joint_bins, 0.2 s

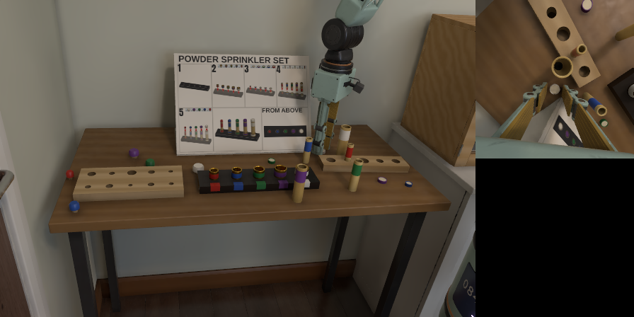R joints 60 31 125 0 23 -15, 331 -523 828, 0 0 -100, 71 71 0, 43. Torso joints 20. Base. Camera 808 509 1368, -18 -86 -48, -98 17 6

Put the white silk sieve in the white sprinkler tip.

128 128 128 128 128 128 4 128 128 128 128
